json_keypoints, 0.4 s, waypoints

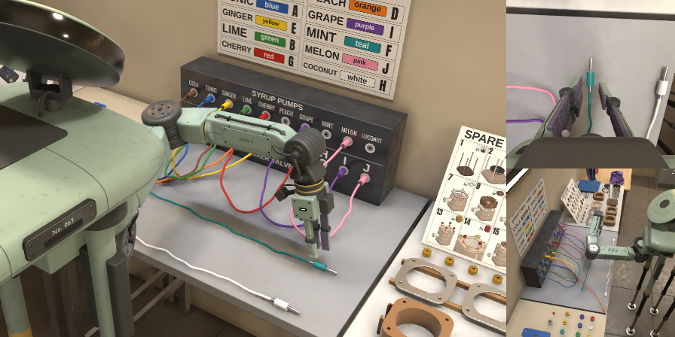R 585 -296 61, 1 -22 -98, -100 -4 0, 28. Base. Camera -423 -712 923, 73 43 -52, 53 -85 4
{"arm": {"points": [583.9, -269.6, 177.8, 609.0, -294.9, 60.8, 561.2, -296.8, 60.7]}, "base": [0.0, 0.0, 0.000]}

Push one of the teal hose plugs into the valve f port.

{"arm": {"points": [585.7, -267.1, 139.9, 610.6, -292.6, 22.9, 562.8, -294.0, 22.8]}}
